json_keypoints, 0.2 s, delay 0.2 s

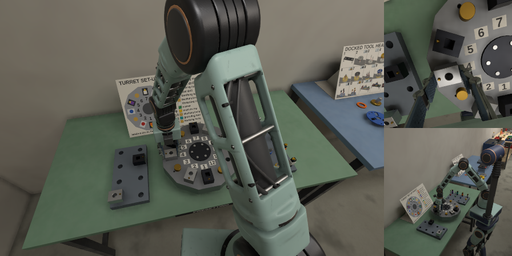R 411 243 78, 0 0 -100, 24 -97 0, 52. Base. Camera -2 137 724, 65 2 -76, 3 -100 0
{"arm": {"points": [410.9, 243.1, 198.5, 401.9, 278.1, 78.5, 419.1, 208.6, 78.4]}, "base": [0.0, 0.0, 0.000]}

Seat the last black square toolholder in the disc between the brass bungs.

{"arm": {"points": [410.9, 243.4, 199.1, 400.6, 284.3, 79.1, 420.8, 202.6, 79.1]}, "base": [-0.2, 0.0, 0.000]}
